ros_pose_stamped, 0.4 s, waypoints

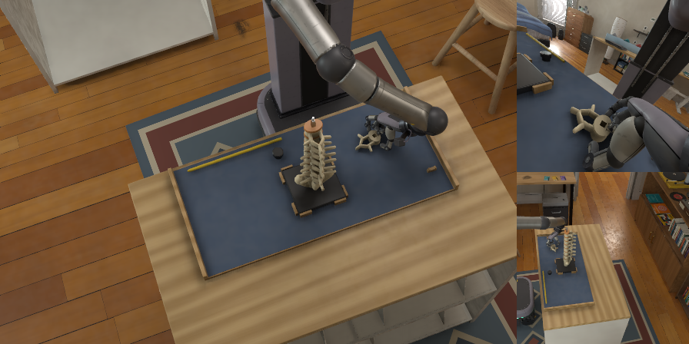R 411 -12 805, 10 -44 -89, -98 -22 0, 29, tips 13 10 91, 13 68 92, 5 36 62, -8 34 55. Base. Camera 1182 -480 2475, -43 8 -90, 33 94 -7
pose: {position: {x: 0.4105, y: -0.0122, z: 0.8046}, orientation: {x: 0.760, y: -0.607, z: 0.181, w: 0.147}}
gripper: {position: 0.0293}
thumb: {thumb_x: 0.0127, thumb_y: 0.0105, thumb_z: 0.0906}
index: {index_x: 0.0131, index_y: 0.0684, index_z: 0.0916}
middle: {middle_x: 0.0053, middle_y: 0.0363, middle_z: 0.0618}
ring: {ring_x: -0.0082, ring_y: 0.0336, ring_z: 0.0552}
base: {forward: 0.0000, left: 0.0000, turn_left: 0.000}

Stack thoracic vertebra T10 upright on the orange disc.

pose: {position: {x: 0.4104, y: -0.0135, z: 0.8029}, orientation: {x: 0.760, y: -0.607, z: 0.181, w: 0.147}}
gripper: {position: 0.0153}
thumb: {thumb_x: 0.0137, thumb_y: 0.0191, thumb_z: 0.0902}
index: {index_x: 0.0141, index_y: 0.0596, index_z: 0.0906}
middle: {middle_x: 0.0053, middle_y: 0.0363, middle_z: 0.0619}
ring: {ring_x: -0.0082, ring_y: 0.0335, ring_z: 0.0551}
base: {forward: 0.0001, left: -0.0001, turn_left: 0.000}
